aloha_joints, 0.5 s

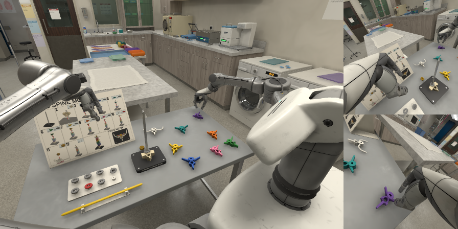R joints 81 69 -83 67 120 -50 -23, 773 -439 832, -4 8 -100, 86 51 1, 10, tips 15 32 135, 17 69 135, 7 47 80, -11 43 71. L joints 96 80 -68 110 108 -60 39, 629 214 1063, -13 -32 -94, -93 38 0, 21, tips 14 -25 134, 17 -76 136, 7 -47 81, -11 -43 71. Torso joints 530. Base. Camera 7 287 1394, 72 -47 -51, -55 -84 0
[1.673, 1.401, -1.183, 1.917, 1.889, -1.043, 0.682, 0.20, 0.014, -0.025, 0.134, 0.017, -0.076, 0.136, 0.007, -0.047, 0.081, -0.011, -0.043, 0.071, 1.420, 1.202, -1.442, 1.168, 2.094, -0.870, -0.396, 0.10, 0.015, 0.032, 0.135, 0.017, 0.069, 0.135, 0.007, 0.047, 0.080, -0.011, 0.043, 0.071, 0.530, 0.000, 0.000, 0.000]

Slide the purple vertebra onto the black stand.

[1.673, 1.401, -1.182, 1.917, 1.891, -1.043, 0.681, 0.20, 0.015, -0.025, 0.134, 0.017, -0.076, 0.135, 0.007, -0.047, 0.081, -0.011, -0.043, 0.071, 1.394, 1.176, -1.427, 1.104, 2.103, -0.880, -0.406, 0.10, 0.016, 0.032, 0.135, 0.016, 0.070, 0.135, 0.007, 0.048, 0.080, -0.011, 0.044, 0.072, 0.530, 0.000, 0.000, 0.000]
